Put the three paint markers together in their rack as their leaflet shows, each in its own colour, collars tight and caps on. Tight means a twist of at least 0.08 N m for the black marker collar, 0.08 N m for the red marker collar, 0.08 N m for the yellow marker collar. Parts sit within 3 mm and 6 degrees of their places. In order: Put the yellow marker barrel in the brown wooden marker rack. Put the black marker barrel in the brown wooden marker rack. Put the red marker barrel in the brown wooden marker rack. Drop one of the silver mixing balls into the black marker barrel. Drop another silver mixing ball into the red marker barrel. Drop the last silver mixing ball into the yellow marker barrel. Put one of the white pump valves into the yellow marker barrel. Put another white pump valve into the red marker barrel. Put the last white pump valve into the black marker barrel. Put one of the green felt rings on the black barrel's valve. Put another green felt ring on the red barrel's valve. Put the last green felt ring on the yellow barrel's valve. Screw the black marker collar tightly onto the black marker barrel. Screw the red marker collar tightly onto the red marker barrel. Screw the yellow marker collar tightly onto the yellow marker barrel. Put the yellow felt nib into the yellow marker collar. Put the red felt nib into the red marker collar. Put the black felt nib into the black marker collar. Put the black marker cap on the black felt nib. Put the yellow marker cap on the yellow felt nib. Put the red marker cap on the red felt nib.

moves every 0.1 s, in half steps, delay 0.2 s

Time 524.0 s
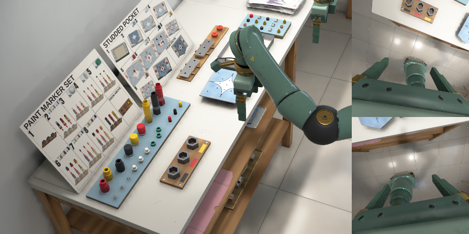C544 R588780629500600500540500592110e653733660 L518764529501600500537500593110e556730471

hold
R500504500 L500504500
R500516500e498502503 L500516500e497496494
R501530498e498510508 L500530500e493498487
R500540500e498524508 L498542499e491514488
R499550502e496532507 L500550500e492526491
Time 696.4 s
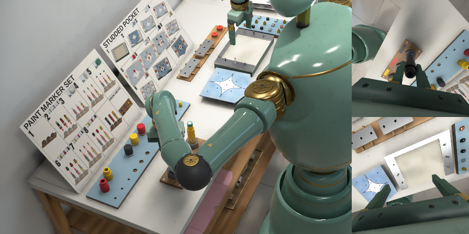C544 R524813678500600500558500582110e592758702 L456819536501600500400501509042e478760467

hold
hold
L500500500500478500500
L500500500500452500500
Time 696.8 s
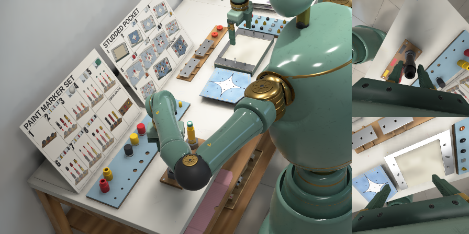C544 R524813678500600500558500582110e592758702 L456819536500600500400500509039e478760467

L501498498500426500500
L503498499500406500500
L502500501500396500500
L500500500502394501500
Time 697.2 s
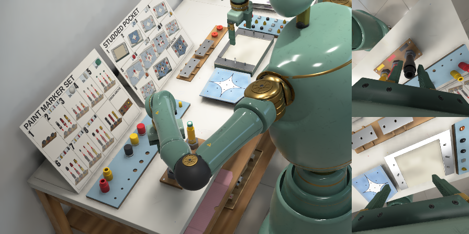C544 R524813678500600500558500582110e592758702 L456819536500600500406501466039e478759467

L500500500500396500500
L503498499500396500500
L500498500500396500500
L500498500500394500500
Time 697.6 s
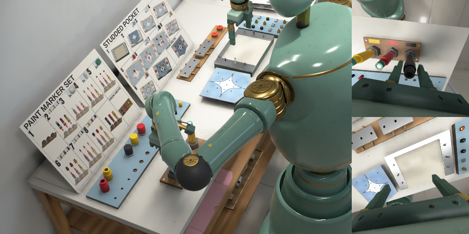C544 R524813678500600500558500582110e593758702 L456819536500600501459501409039e478759467

L500500500500396500500
L500500500500396500500
L500500500500394500500
L501500498500394500500
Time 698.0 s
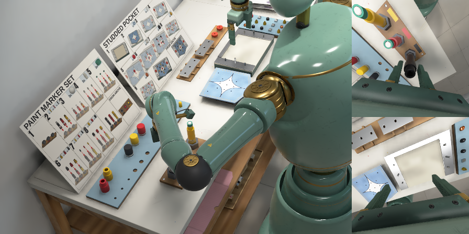C544 R524813678500600500558500582110e592758702 L456819536499600501538501407039e478759467

L501498498500394500500
L500498500500394500500
L502500501498396499500
L502500501498396499500
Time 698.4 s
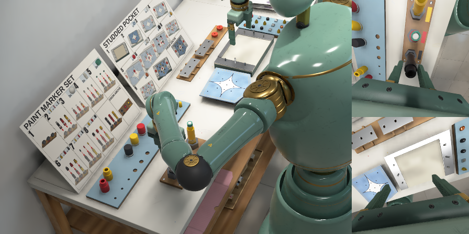C544 R524813678500600500558500582110e592758702 L456819536499600500593501464039e479759467

L500498500500396500500
L501498498500396500500
L501498498500394500500
L500498500500394500500
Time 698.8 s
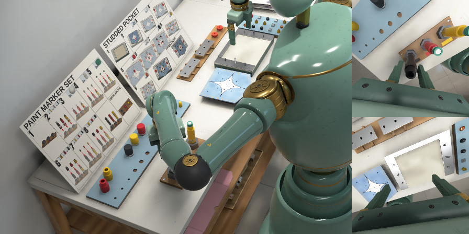C544 R524813678500600500558500582110e592758702 L456819536500600499591501542039e478760467

L502500501500394500500
L503500499500396500500
L501500498502396501500
L500498500502396501500
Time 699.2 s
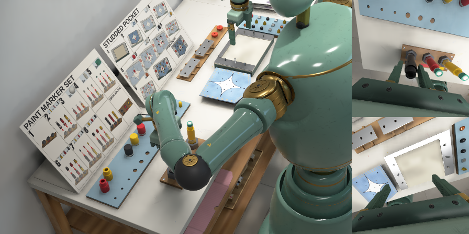C544 R524813678500600500558500582110e592758702 L456819536501600499532501595039e478760467

L500498500500394500500
L501500498500398500500
L501500498500418500500
L502498501500442500500
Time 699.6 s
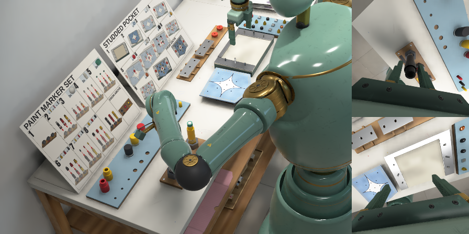C544 R524813678500600500558500582110e592758702 L455819536501600500454501589039e478760467

L502498501500468500500
hold
hold
L501500498500500500495
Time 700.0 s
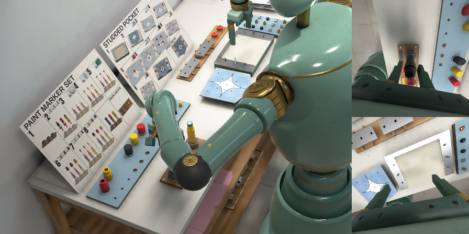C544 R524813678500600500558500582110e592758702 L455819536501600500425501566039e478760467

hold
L500500500500500500495
hold
L500498500500500500495
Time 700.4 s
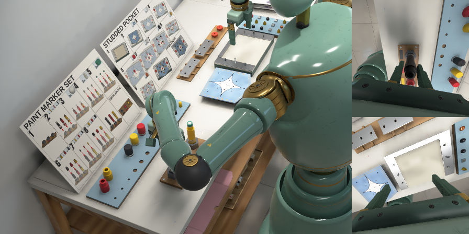C544 R524813678500600500558500582110e592758702 L455819536501600500425501566029e478760467

hold
L502498501500500500495
hold
L501500498
